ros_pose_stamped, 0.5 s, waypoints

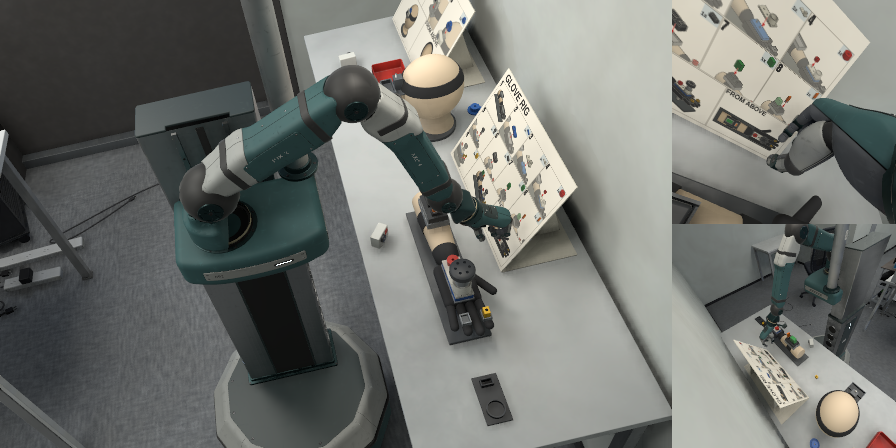R 57 577 106, -8 1 -100, 14 99 0, 14, tips 15 26 125, 15 67 126, 6 43 74. Base. Camera 959 205 1383, -63 1 -78, 18 98 -13
pose: {position: {x: 0.0569, y: 0.5773, z: 0.1056}, orientation: {x: -0.070, y: -0.997, z: -0.004, w: 0.042}}
gripper: {position: 0.0136}
thumb: {thumb_x: 0.0154, thumb_y: 0.0263, thumb_z: 0.1246}
index: {index_x: 0.0153, index_y: 0.0670, index_z: 0.1257}
middle: {middle_x: 0.0060, middle_y: 0.0429, middle_z: 0.0737}
base: {forward: 0.0000, left: 0.0000, turn_left: 0.000}

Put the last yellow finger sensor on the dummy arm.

pose: {position: {x: 0.0569, y: 0.5772, z: 0.1056}, orientation: {x: -0.071, y: -0.997, z: -0.003, w: 0.043}}
gripper: {position: 0.0137}
thumb: {thumb_x: 0.0153, thumb_y: 0.0264, thumb_z: 0.1246}
index: {index_x: 0.0152, index_y: 0.0666, index_z: 0.1257}
middle: {middle_x: 0.0058, middle_y: 0.0431, middle_z: 0.0731}
base: {forward: -0.0321, left: 0.0000, turn_left: 0.000}
